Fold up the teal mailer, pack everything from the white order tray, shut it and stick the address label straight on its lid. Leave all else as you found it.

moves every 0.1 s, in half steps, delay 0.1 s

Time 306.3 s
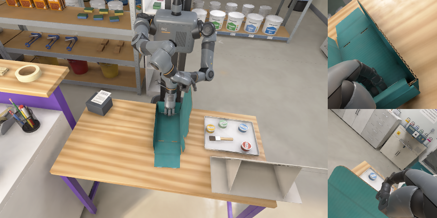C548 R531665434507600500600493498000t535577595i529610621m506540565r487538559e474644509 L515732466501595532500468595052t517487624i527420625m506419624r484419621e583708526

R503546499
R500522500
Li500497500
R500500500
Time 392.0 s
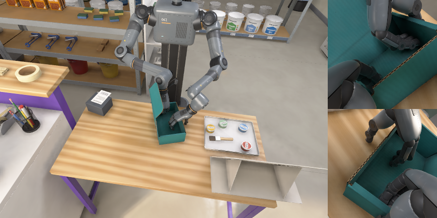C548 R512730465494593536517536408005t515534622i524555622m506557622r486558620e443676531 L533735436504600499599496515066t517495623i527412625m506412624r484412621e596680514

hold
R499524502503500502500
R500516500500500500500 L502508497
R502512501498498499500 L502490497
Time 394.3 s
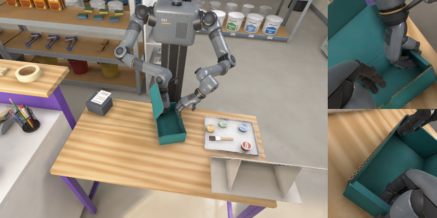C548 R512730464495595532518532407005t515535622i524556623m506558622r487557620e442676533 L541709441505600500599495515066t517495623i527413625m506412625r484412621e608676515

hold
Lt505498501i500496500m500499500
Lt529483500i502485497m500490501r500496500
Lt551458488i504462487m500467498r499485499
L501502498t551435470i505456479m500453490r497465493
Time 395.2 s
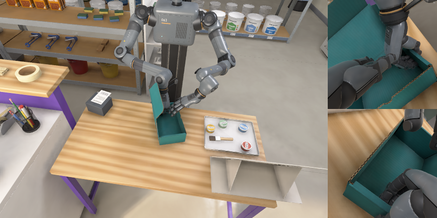C548 R512730464495595532518532407005t515535622i524556623m506558622r487557620e442676533 L541709441505600500599495515032t570406579i533363602m506353607r479360602e608676515

Lt491500504i499506506m500518513r501508507
Lt492510513i498519515m500576519r505553522
Lt485516515i497524517m500605483r509596499
Lt478519513i498516510m500585447r507591457
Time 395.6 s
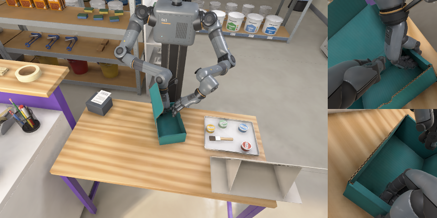C548 R512730464495595532518532407005t515535622i524556623m506558622r487557620e442676533 L541709441505600500599495515004t557405584i531372611m506398625r482389618e608676515

Lt482512508i499510505m500538447r503552443
Lt490507502i499508504m500506473
Lt496504501
Lt498503500m500499495r500499494
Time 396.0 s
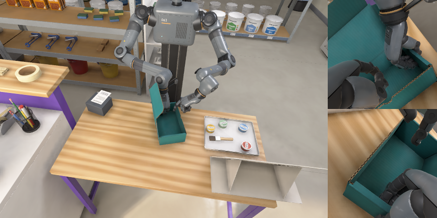C548 R512730464495595532518532407005t515535622i524556623m506557622r487557620e442676533 L541709441505600500599495515000t537420594i530388620m506461569r487463564e608676515

L501504510504498505500i500501500
L506510529512496512500
L511516541518496517500
L511518544521496519500
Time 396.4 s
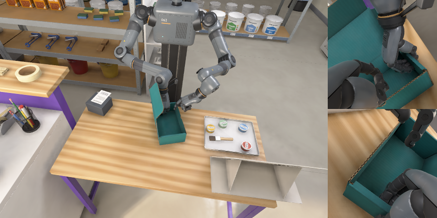C548 R512730464495595532518532407005t515535622i524556623m506558622r487557620e442676533 L542710445499600506599500517000t536423594i530390620m506460565r487462560e609677517

L511518544521496519500
L511518544519496518500e522518534
L507518544519496518500
L499520541518496517500
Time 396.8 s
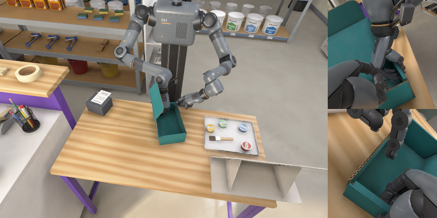C548 R512730464495595532518532407005t515535622i524556623m506557622r487557620e442676533 L543714456485597520597511520000t536423594i530390620m506460565r487462560e614682525

L484522539512498514500
L471524534507498509500
L470520524503498506500
L484510511
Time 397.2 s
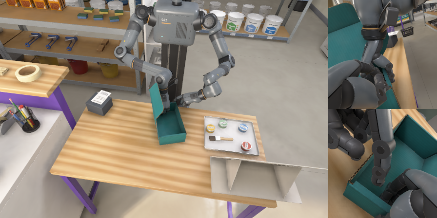C548 R512730464495595532518532407005t515535622i524556623m506558622r487557620e442676533 L539718465476593527595518523000t536423594i530390620m506460565r487462560e615687532

Rt505528488r500497499 L497504501500500500500
L501502498
hold
Rt504523490i499490496m500498499 L500502500
Rt504520492i499492497r500498499 L501508503
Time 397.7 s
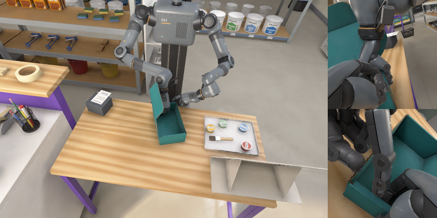C548 R512730464495595532518532407005t515535622i524556623m506557622r487557620e442676533 L537719466475593527595519524000t536423594i530390620m506460565r487462560e614688533

Rt503518494i499494498m500499500 L501512503
Rt503516495 L502514501
Rt503515495i500495498m500500501r500499500 L503516499
Rt503514495 L501518498
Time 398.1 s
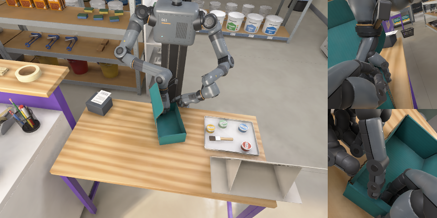C548 R512730464495595532518532407006t515535623i524556623m506558623r487557620e442676532 L538722466475593527595519524000t536423594i530390620m506460565r487462560e614689534

Rt503514496i500495499 L498520499
Rt502513496i500495499m500499499 L498526499i500502501
Rt502512496 L500526500
Li500503502
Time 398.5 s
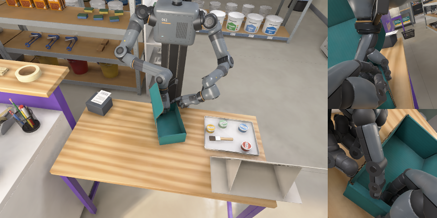C548 R512730464494595532518533407006t515534623i524557623m506558623r486557620e442676532 L538724466473593526595521524000t536423594i530384618m506460565r487462560e614689534

hold
Ri500496499 Li499507503
Li499510504
Rt503511497i500497499m500501500 Li499511504
Rt502509497 Li499513505
Rt502509498i500497499 L498514503i499514506
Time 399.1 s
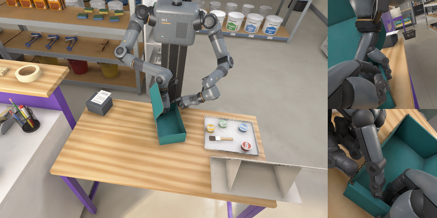C548 R512730464494595532518533407007t516534622i524557623m506559623r487557620e442676532 L538724466472592526594522524000t536423594i530384618m506460565r487462560e614690535

Rt502508498m500501501 Li498514506
Ri500498499 Li499513505
Rt502508498 Li498516505
hold
Rt502507498i500498500 L500518504i498517506
L501522505
L501528505i498517506
